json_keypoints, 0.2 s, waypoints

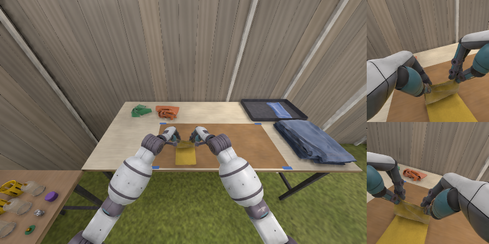R 633 -65 928, 23 37 -90, 97 0 24, 0, tips 21 53 153, 36 64 155, 5 66 155. L 635 32 927, 22 -40 -89, -97 0 -25, 0, tips 17 -53 153, 26 -68 156, 5 -68 155. Base. Head 0 42. Camera 118 0 1551, 74 0 -67, 0 -100 0
{"right": {"points": [606.1, -110.1, 1036.1, 623.6, -65.3, 925.7, 643.0, -65.3, 930.6], "thumb": [21.1, 53.5, 153.0], "index": [35.9, 63.8, 155.4], "middle": [5.3, 65.7, 154.7]}, "left": {"points": [608.5, 81.0, 1033.0, 625.6, 32.5, 924.2, 645.0, 32.4, 929.1], "thumb": [17.1, -53.3, 153.2], "index": [26.0, -67.9, 155.8], "middle": [5.4, -67.9, 155.3]}, "base": [0.0, 0.0, 0.000], "head": [-0.001, 0.732]}

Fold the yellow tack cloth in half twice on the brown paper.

{"right": {"points": [585.8, -111.0, 1025.3, 611.0, -66.3, 916.4, 630.0, -66.3, 922.6], "thumb": [24.9, 78.9, 141.6], "index": [28.6, 44.8, 146.9], "middle": [6.4, 55.8, 149.7]}, "left": {"points": [588.3, 82.1, 1021.2, 613.0, 33.5, 913.8, 632.0, 33.4, 920.1], "thumb": [24.7, -80.5, 141.5], "index": [28.5, -46.4, 147.5], "middle": [6.6, -57.9, 149.9]}, "head": [-0.001, 0.731]}
